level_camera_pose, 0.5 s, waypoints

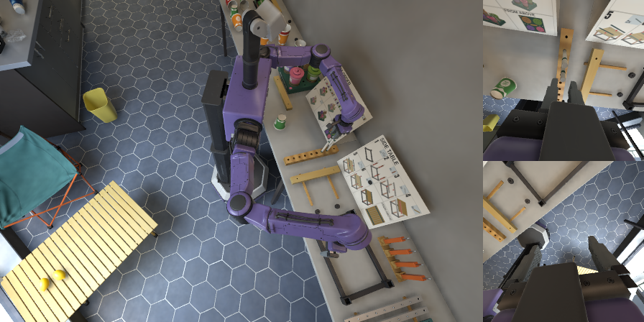R 297 833 70, 0 100 0, -17 0 -99, 94. L 496 1024 612, 0 100 0, 20 0 -98, 23. Base. Camera 1264, 0 91 41, 100 0 0
R574708267500600500483500401094 L624756403500600500520500402023 B500500500

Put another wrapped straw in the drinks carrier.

L624769403
